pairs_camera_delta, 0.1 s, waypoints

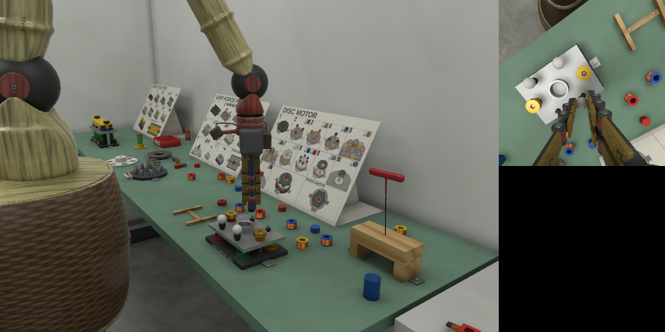R 6 80 963, 2 96 28, -4 -28 96, 19. Base. Camera 449, -1 -96 -28

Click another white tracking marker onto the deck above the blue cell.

position x=+0 y=+2 z=+1 rotation rx=+0.0 ry=+0.1 rz=-0.1 grip=-19 | base forward=+0 left=+0 turn_left=+0.0
